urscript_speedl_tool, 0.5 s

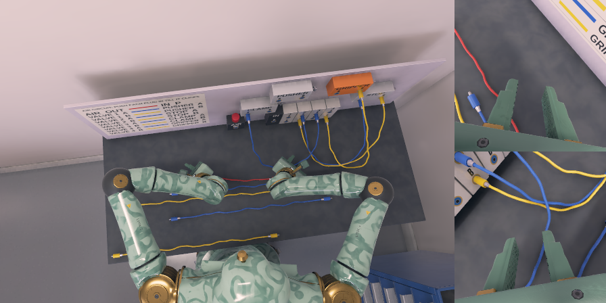R 263 1200 241, 43 71 55, 78 1 -62, 30. L -161 1162 199, -56 71 43, 61 0 79, 30. Base. Camera 1305, 0 97 23, 100 0 0

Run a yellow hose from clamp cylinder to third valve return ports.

speedl(in_tool([-0.133, 0.005, -0.084, -0.49, 0.01, 0.48]), a=5) # right
rq_move(186) # right
speedl(in_tool([0.006, -0.224, 0.115, 0.48, 0.01, -0.48]), a=5) # left
rq_move(185) # left
set_base([0.000, 0.000, 0.000])
